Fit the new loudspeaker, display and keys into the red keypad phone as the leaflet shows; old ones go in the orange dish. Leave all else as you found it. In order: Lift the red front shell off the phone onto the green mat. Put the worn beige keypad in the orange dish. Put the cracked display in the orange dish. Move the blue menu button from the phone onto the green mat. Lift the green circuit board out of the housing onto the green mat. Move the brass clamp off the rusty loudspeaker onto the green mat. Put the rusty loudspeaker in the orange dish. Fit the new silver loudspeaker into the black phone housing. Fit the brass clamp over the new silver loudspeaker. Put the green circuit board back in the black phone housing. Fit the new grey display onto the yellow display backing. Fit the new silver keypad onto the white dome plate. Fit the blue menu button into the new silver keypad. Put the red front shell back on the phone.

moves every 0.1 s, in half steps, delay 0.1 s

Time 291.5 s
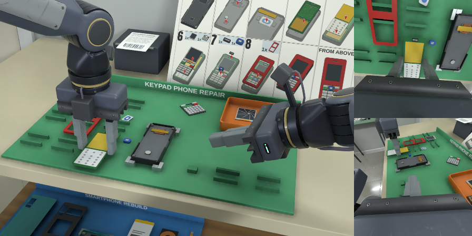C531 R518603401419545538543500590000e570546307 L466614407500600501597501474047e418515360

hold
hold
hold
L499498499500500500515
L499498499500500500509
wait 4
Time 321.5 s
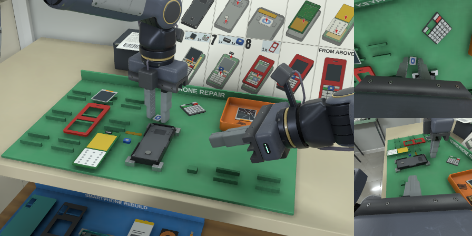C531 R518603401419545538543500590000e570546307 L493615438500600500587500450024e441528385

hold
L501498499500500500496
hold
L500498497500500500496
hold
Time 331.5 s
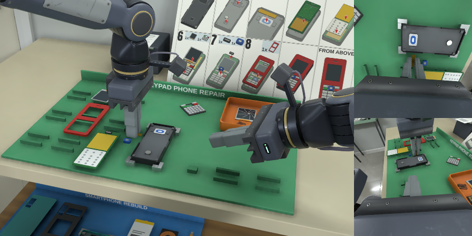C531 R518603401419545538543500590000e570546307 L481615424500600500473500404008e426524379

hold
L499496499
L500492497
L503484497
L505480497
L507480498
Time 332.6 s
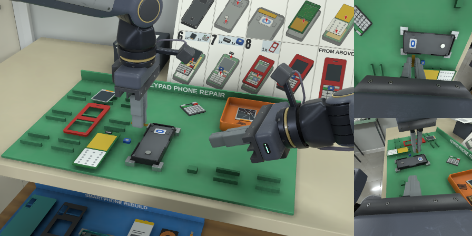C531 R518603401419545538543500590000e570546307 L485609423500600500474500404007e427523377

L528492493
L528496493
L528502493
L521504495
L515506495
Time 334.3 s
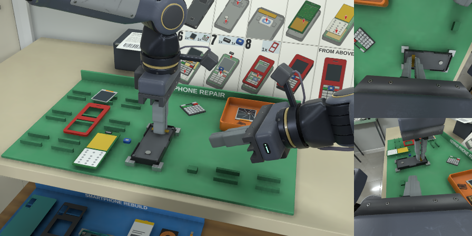C531 R518603401419545538543500590000e570546307 L495611421500600500474500403007e433525381

hold
L500500497500500500500
hold
hold
L499500499500500500505
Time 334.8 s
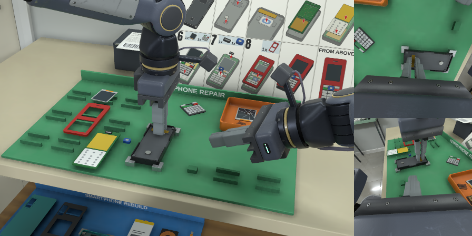C531 R518603401419545538543500590000e570546307 L495612421500600500474500403007e433525381

hold
hold
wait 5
L500498497
L500494497
L501488499
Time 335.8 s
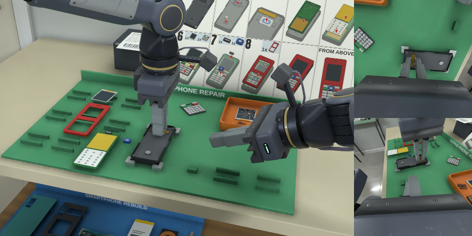C531 R518603401419545538543500590000e570546307 L494612421500600500474500403012e433525381

L501480499
L501478499
L500484497
hold
L499498499
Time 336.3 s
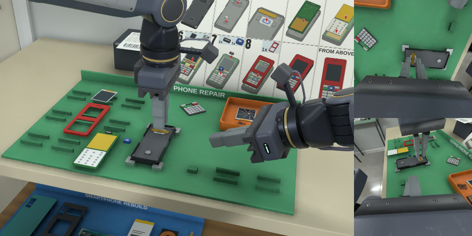C531 R518603401419545538543500590000e570546307 L495608421500600500474500403012e432524380

hold
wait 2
L497496497500494500540
L496494496500488500540
L493492493500486500540
L490494493500484500540
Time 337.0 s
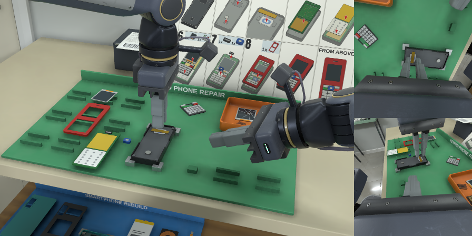C531 R518603401419545538543500590000e570546307 L494608421500600500480500402018e432524380

L488494492500480500530
L487492494500476500500
L484490491500476500500
L478490488500474500500
L475490486500472500500
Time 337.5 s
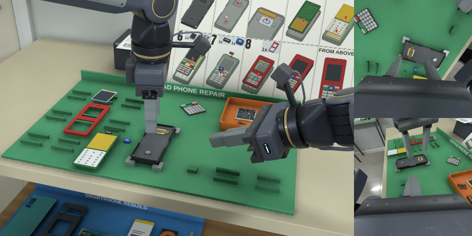C531 R518603401419545538543500590000e570546307 L491606419500600500499500400055e430522377

L472490486500470500500
L471490485500468500500
L469492483500468500500
L468496482500468500500
L465496482500466500500
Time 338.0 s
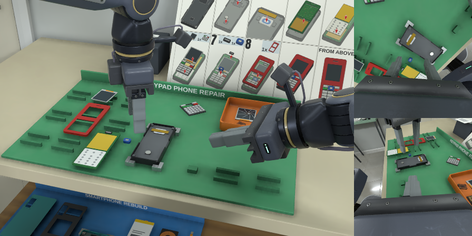C531 R518603401419545538543500590000e570546307 L483604416501600500527500404055e425519371

L466498481500466500500
L468500479500466500500
L468502482500464500500
L469502483500464500500
L474504487499464501500
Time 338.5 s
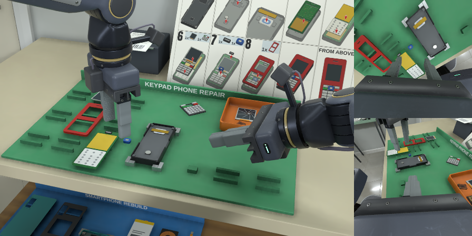C531 R518603401419545538543500590000e570546307 L475604411501600500557500418055e420516363

L477506490499464501500
L480508490500466500500
L480510490500466500500
L482510490500466500500
L487510491500466500500
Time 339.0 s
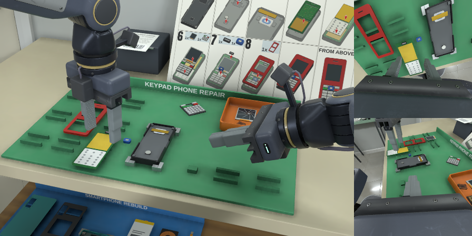C531 R518603401419545538543500590000e570546307 L469607409500600500580500440055e417515359

L490508493500468500500
L493508496500470500500
L496508496500472500500
L497508495501474501500
L498508496501478501500
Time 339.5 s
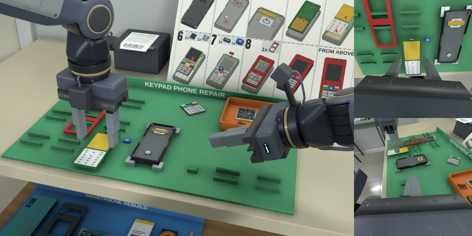C531 R518603401419545538543500590000e570546307 L467609408500600500593500464055e417515358

L499508499500482500500
L499506499
L499506499500496500500
L499506499
L499504499
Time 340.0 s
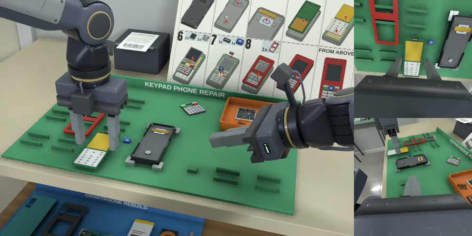C531 R518603401419545538543500590000e570546307 L466612408500600500597500475055e417515359

hold
hold
L499502499
L499504499
L499508499500502500500
L500508497
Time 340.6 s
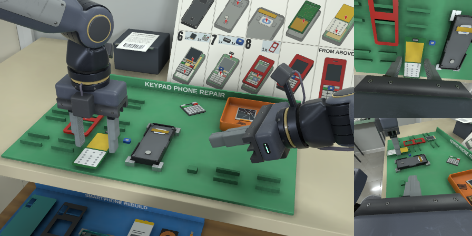C531 R518603401419545538543500590000e570546307 L466613408500600500597500475055e418515360

hold
hold
hold
L499498499500500500494
hold
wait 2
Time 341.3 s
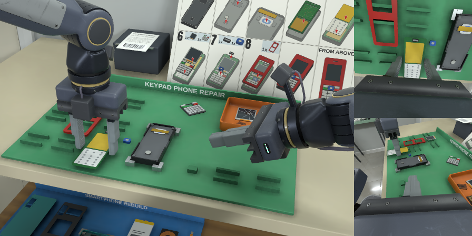C531 R518603401419545538543500590000e570546307 L466614408500600500597500474055e418515360

L501498499500500500494
hold
L500500497501500499494
hold
L500498497500500500500
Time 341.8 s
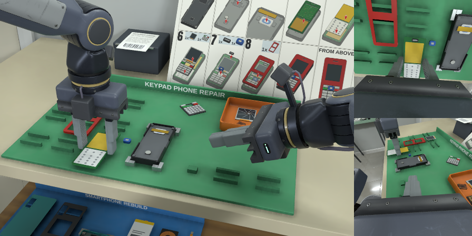C531 R518603401419545538543500590000e570546307 L466614408501600500597500474047e418515360

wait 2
L499500499
hold
L499496499
L497494497
L500490497
L503488497
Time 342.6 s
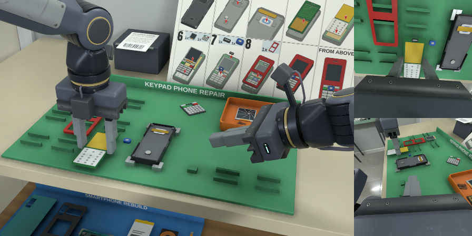C531 R518603401419545538543500590000e570546307 L466613408500600500597500474047e418515360

L507486498
L510484498
L514484499
L521488500
L528490501
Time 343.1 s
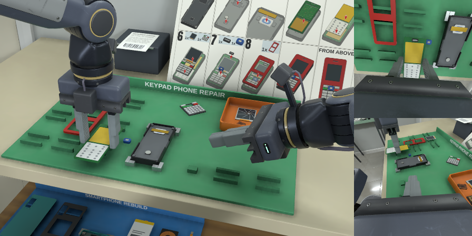C531 R518603401419545538543500590000e570546307 L468610408500600500597500474047e418515359

L531490504
L539490505
L544492505
L546496506
L547498507
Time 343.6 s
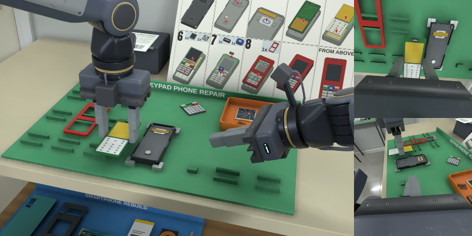C531 R518603401419545538543500590000e570546307 L478608409500600500597500474047e422516364

L544500507
L540500506
L533502505
L527504503
L520506502
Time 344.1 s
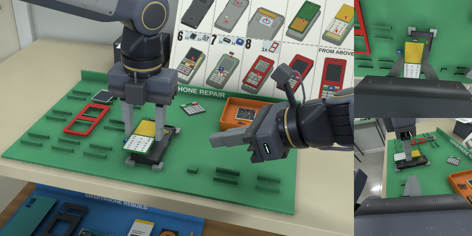C531 R518603401419545538543500590000e570546307 L489608411500600500597500474047e429518370

L513508501
L507508498500498500500
L503506500
L500504500
L500504500
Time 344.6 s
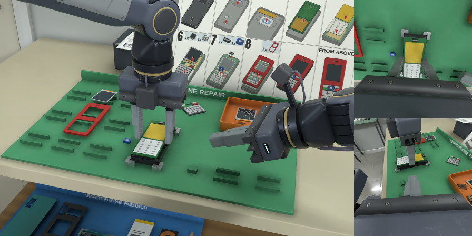C531 R518603401419545538543500590000e570546307 L492610412500600500597500475047e432519372

hold
L500500497
hold
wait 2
L500500500
hold
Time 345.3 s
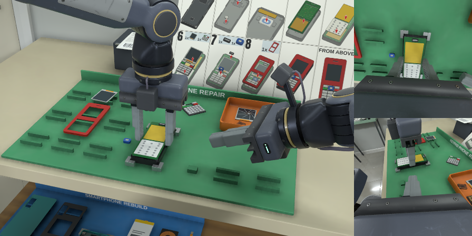C531 R518603401419545538543500590000e570546307 L492611412500600500597500475047e432519373

L500500503
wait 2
L499500499
hold
L499498499
hold
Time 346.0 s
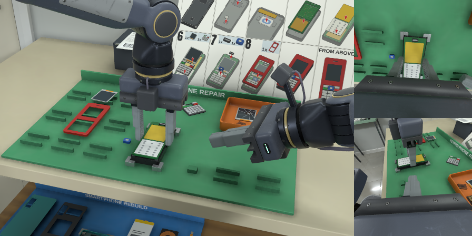C531 R518603401419545538543500590000e570546307 L492612413500600500597500475047e433520373

L500498497
L500500497
L498502496
hold
hold
L500500497
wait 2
L499500499500500500514
L499500499500500500506
